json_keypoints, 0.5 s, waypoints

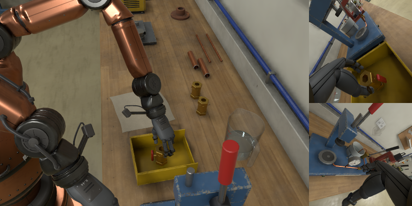R 613 3 277, 0 0 -100, 100 0 0, 81, tips 13 -10 103, 18 89 104, 3 90 105, -11 90 102. L 526 331 83, 0 0 -100, -95 32 0, 51, tips 13 -8 105, 20 -71 106, 6 -71 106, -8 -33 55. Camera 844 -148 827, -43 59 -69, 80 59 1
{"right": {"points": [613.5, 3.2, 396.5, 563.1, 3.1, 276.6, 663.7, 3.2, 276.5], "thumb": [12.5, -10.3, 103.3], "index": [17.8, 89.0, 104.3], "middle": [3.3, 89.6, 105.3], "ring": [-10.6, 89.9, 102.2]}, "left": {"points": [525.7, 331.3, 202.6, 491.9, 342.4, 82.6, 559.2, 319.5, 82.6], "thumb": [12.6, -7.5, 104.8], "index": [20.3, -71.1, 105.7], "middle": [5.5, -71.4, 105.8], "ring": [-8.4, -33.4, 55.4]}}

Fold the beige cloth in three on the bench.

{"right": {"points": [613.1, 2.8, 396.7, 562.8, 2.7, 276.7, 663.4, 2.8, 276.7]}, "left": {"points": [460.0, 348.7, 253.4, 436.5, 358.9, 133.5, 482.6, 337.5, 133.4], "thumb": [12.6, -15.4, 103.8], "index": [20.4, -60.7, 104.8], "middle": [5.5, -60.4, 104.9], "ring": [-8.5, -33.4, 55.5]}}
